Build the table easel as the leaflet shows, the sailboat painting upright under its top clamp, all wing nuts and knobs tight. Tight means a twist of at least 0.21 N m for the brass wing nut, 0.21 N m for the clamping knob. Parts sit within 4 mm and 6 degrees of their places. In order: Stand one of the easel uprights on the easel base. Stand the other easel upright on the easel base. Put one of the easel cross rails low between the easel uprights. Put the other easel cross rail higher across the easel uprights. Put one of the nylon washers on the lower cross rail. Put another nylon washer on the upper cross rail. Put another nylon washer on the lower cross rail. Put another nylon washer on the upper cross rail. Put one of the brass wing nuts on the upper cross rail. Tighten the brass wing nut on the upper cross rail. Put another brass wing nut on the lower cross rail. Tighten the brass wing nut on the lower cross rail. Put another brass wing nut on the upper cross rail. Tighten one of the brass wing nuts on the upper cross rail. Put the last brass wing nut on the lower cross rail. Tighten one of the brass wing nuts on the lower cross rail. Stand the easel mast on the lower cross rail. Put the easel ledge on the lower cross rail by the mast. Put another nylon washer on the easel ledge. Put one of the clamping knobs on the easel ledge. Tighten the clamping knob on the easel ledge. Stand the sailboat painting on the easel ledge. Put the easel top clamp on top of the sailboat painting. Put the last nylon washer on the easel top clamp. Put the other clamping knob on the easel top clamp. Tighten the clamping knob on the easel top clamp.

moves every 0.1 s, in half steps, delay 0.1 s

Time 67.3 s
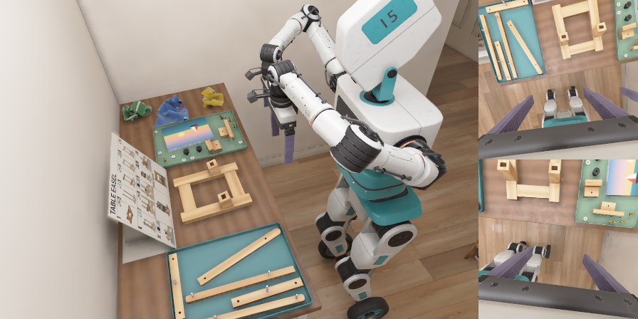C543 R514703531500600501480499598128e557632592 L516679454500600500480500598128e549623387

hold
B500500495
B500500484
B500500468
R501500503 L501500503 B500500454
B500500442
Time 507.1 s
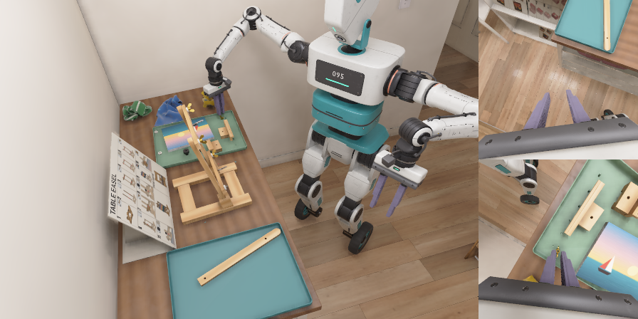C543 R454748604499600499422499438012e503650653 L586708408481596482431500572042e670656442

R502518501
R500520500
R498520499
R498514499
R500510500
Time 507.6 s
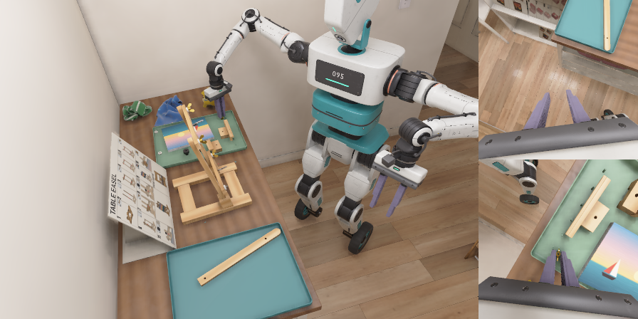C543 R455753604500600499422499438012e502652652 L586708408481596482431500572042e670656442

R500506500
hold
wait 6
R500500500500500500497
hold
hold
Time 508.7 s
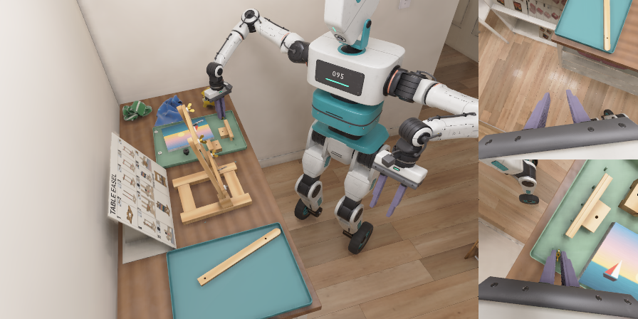C543 R454754604499600499422499438012e501653652 L586708408481596482431500572042e670656442

R500500500500500500497
hold
R500500500500500500497
hold
hold
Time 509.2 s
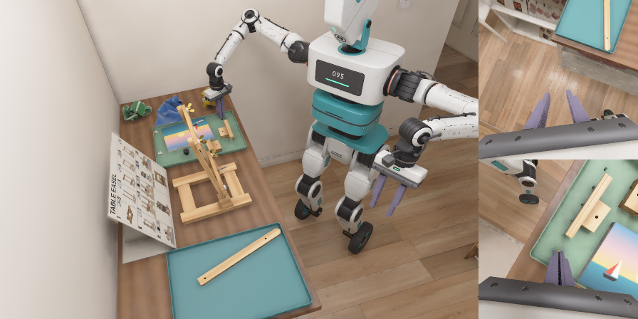C543 R454754604499600499422499438002e501653652 L586708408481596482431500572042e670656442

R500500500500500500506
hold
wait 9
R500492500
R500482500
R497468501
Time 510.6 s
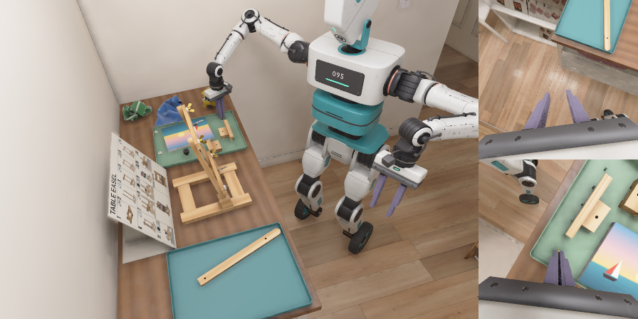C543 R455753604499600499422499438002e501652652 L586708408481596482431500572042e670656442

R496458498500498500500
R502458487500492500500
R506462474500484500500
R511468456502476501500
R516474441502470501500
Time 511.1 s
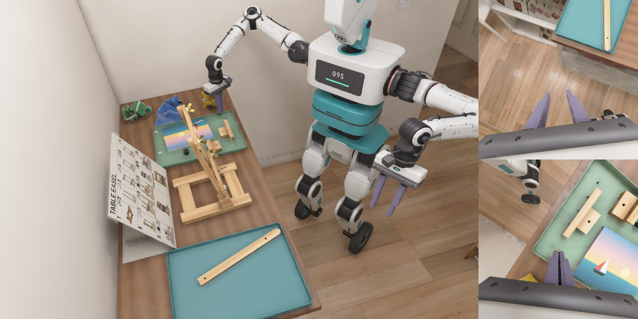C543 R455743601499600499426499433002e503650653 L586708408481596482431500572042e670656442

R517480435499464502500
R515482431499462502500
R516482429499462502500
R516482428499464502500
R516480428499462502500
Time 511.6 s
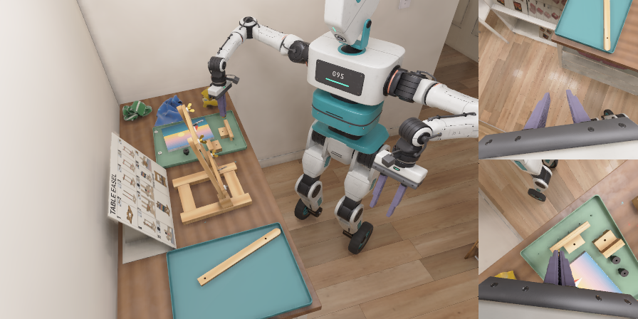C543 R459737583497600499451498413002e496662649 L586708408481596482431500572042e670656442

R516480429501462503500
R515484431501464503500
R516488432502464505500
R516492437502462505500e472538441
R515494438501462507500e474512449
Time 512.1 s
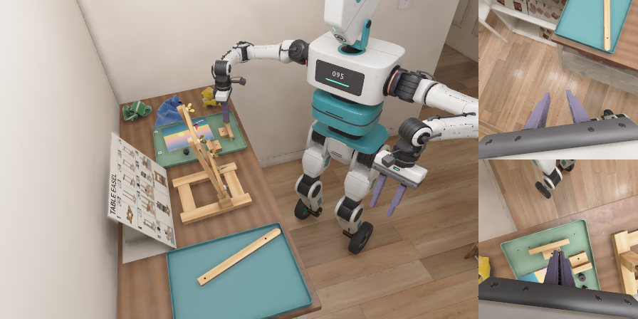C543 R464732564495600498485497401002e487685634 L586708408481596482431500572042e669656442

R514496437501464507500e475500452
R516496437501464507500e478496451
R516496437501462507500e480492452
R518496437501462507500
R515494438501464507500e483492449
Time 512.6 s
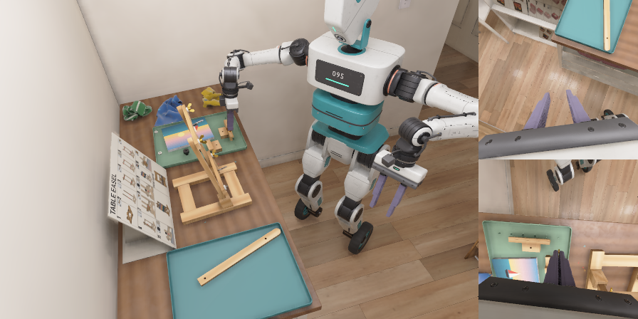C543 R468731547489599497521500402002e480686620 L586708408481596482431500572042e669656442

R515492438501464507500e483478449
R515490438502466510500e484478447
R515490440504468513500e486480448
R510492445504468518500e490478445
R508496448505470521500e492478449
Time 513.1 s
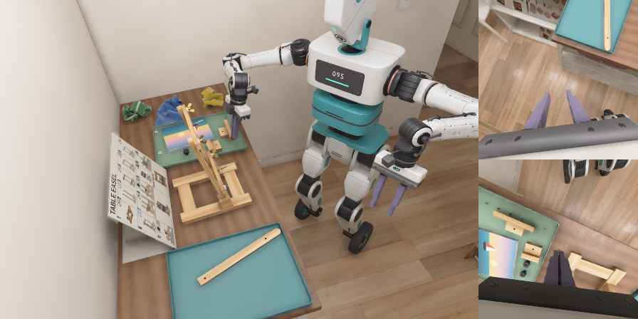C543 R473729530481598496551506414002e476682604 L586708408481596482431500572042e670656442

R509498451506470523500e495478448
R509498451506470523500
R511498452506472523500e499488448
R512496450506472523500e500476451
R510492449506470523500
